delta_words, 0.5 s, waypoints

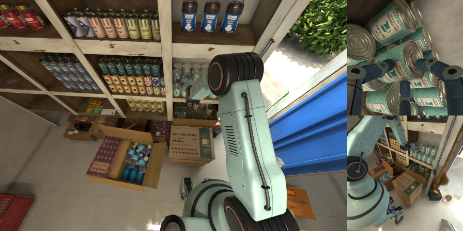R 100 591 661, -3 38 93, 86 -46 22, 38, tips 0 -27 147, 23 14 147, -23 13 147. Base. Camera 1079, 0 85 53, 100 0 0

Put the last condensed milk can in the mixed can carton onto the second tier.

R away 15 tipaway 0 close 1t500500501i500500500m500500500 B500500500
